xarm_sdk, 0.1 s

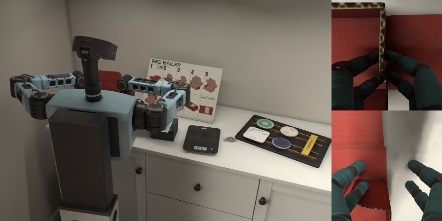R 436 -14 47, -1 0 -100, -100 -3 1, 60, tips 19 -38 131, 19 38 131, -19 38 131, -19 -38 131. L 498 254 19, 2 1 -100, -1 100 1, 0, tips 19 1 128, 19 -12 127, -19 -6 130, -19 6 130. Base. Camera -1089 -471 1056, 85 14 -51, 17 -99 1
right.set_servo_cartesian([436.1, -13.6, 47.0, 179.6, 0.0, -88.4])
right.set_gripper_position(456)
right.move_thumb(18.6, -38.1, 131.1)
right.move_index(18.6, 38.0, 131.2)
right.move_middle(-18.6, 37.9, 131.5)
right.move_ring(-18.6, -37.8, 131.0)
left.set_servo_cartesian([497.7, 253.7, 19.2, 179.6, 1.2, -179.6])
left.set_gripper_position(0)
left.move_thumb(19.1, 1.4, 128.1)
left.move_index(18.6, -12.0, 127.4)
left.move_middle(-18.6, -6.1, 129.8)
left.move_ring(-18.6, 6.3, 130.0)
base.move(0.0, 0.0, 0.0)

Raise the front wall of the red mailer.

right.set_servo_cartesian([440.8, 16.9, 46.4, 179.9, 0.2, -88.4])
right.set_gripper_position(458)
right.move_thumb(18.7, -38.3, 131.1)
right.move_index(18.6, 38.4, 131.2)
right.move_middle(-18.6, 38.1, 131.8)
right.move_ring(-18.6, -38.5, 131.8)
left.set_servo_cartesian([497.3, 254.5, 10.6, 179.6, 0.3, -179.6])
left.move_thumb(19.4, -11.1, 120.8)
left.move_index(18.6, 1.7, 121.4)
left.move_middle(-18.6, 23.1, 110.3)
left.move_ring(-18.6, -23.5, 110.0)
base.move(-0.1, 0.1, 0.0)
